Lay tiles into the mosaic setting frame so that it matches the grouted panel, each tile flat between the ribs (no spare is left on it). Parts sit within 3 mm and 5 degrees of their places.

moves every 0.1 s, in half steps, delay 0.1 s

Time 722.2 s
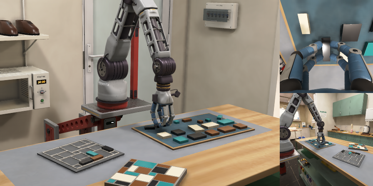C513 R525628660500600500557500418017t518484646i518516645m482516646r482484646e493490707

R435474457500494500500
R420490447500492500500
R413500442501492501500
R411500441501492501500
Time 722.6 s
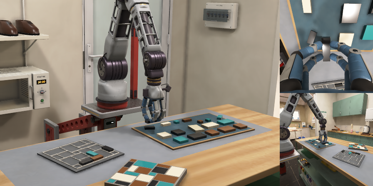C513 R513622651500600500560500420017t518484646i518516645m482516646r482484646e485488707

R411498441500492500500
R410498442499492501500
R410498442499492501500
R411500441499492501500
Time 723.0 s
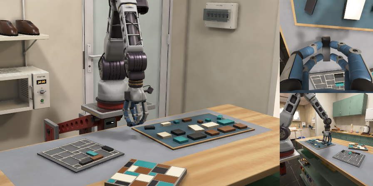C513 R491622637500600500565500424016t518484646i518516645m482516646r482484646e475490699

R410500439499492501500
R411502441500492503500
R411500441500492500500
R414500441500492500500
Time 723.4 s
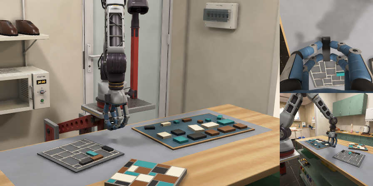C513 R472622624500600500570500429016t518484646i518516645m482516646r482484646e467494691

R416498442499492501500
R420500447499494501500
R433514458499494501500
R453530470
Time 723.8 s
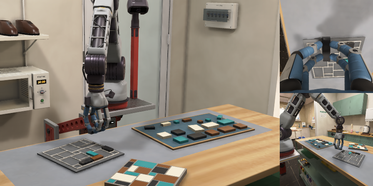C513 R455622612501600500573500432016t518484646i518516645m482516646r482484646e459499683

R476536484
R493534496
R501524501
R501514501
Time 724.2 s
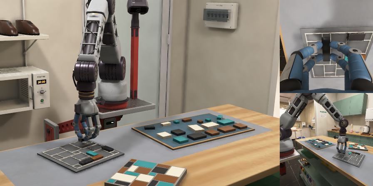C513 R450629610500600500574500433016t518484646i518516645m482516646r482484646e457503679

hold
hold
hold
R501502499
R501506499
